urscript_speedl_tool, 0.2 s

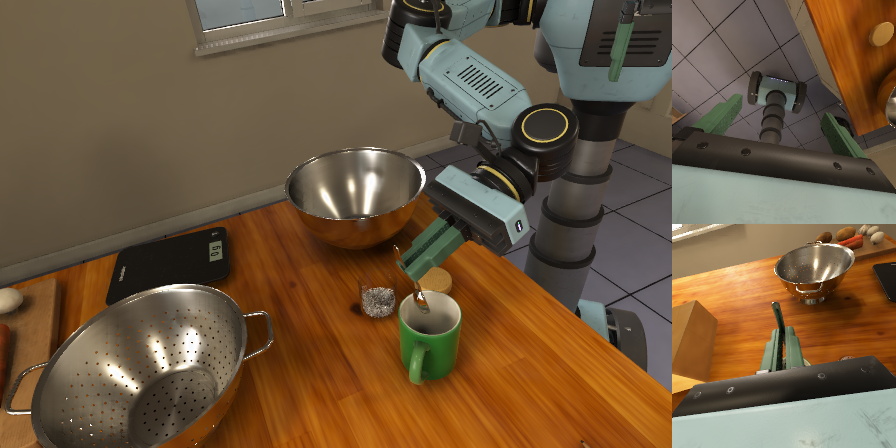R 54 325 358, -79 44 -43, -48 -1 87, 6. L 417 203 559, 0 100 0, -93 0 38, 110. Camera 511, -6 58 81, 99 11 0

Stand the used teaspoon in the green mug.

speedl(in_tool([-0.154, -0.021, 0.038, 0.00, 0.00, 0.00]), a=5) # right
rq_move(255) # right
speedl(in_tool([0.000, 0.000, 0.000, 0.00, 0.00, 0.00]), a=5) # left
rq_move(0) # left
